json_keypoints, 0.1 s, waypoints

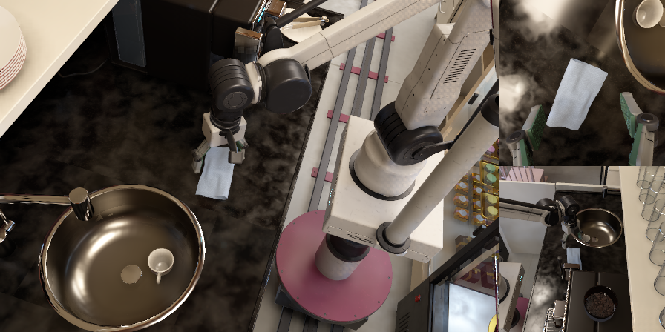R 451 240 1025, 4 -2 -100, 76 65 2, 95. Base. Camera 307 820 1842, 7 -59 -81, -96 -27 11
{"arm": {"points": [446.6, 241.4, 1144.7, 407.7, 202.4, 1023.6, 495.2, 276.7, 1026.1]}, "base": [0.0, 0.0, 0.000]}

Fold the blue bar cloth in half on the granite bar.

{"arm": {"points": [438.6, 235.8, 1162.1, 384.0, 211.2, 1042.0, 493.5, 261.1, 1042.2]}, "base": [0.0, 0.1, 0.000]}
